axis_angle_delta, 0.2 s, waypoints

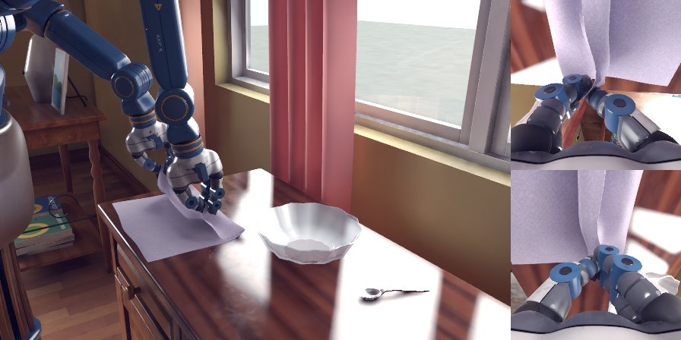R 185 -547 76, 15 -15 -98, 69 -69 21, 0, tips 0 -5 114, 15 7 119, -17 9 119. L 355 -372 75, 14 -14 -98, -69 69 -20, 0, tips 0 -1 112, 17 -13 116, -15 -33 116. Camera -658 -856 483, 91 22 -35, 23 -97 0

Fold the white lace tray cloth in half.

right position: 0.2 0.0 0.0; rotation: 0.10 -0.82 0.57 0.2; thumb: 0.0 0.5 -0.3; index: 0.0 -0.5 -0.3; middle: 0.1 -0.5 -0.4
left position: 0.0 0.0 0.0; rotation: -0.48 -0.81 -0.34 0.1; thumb: 0.0 -0.2 -0.1; index: -0.2 0.4 -0.2; middle: 0.0 0.0 0.0
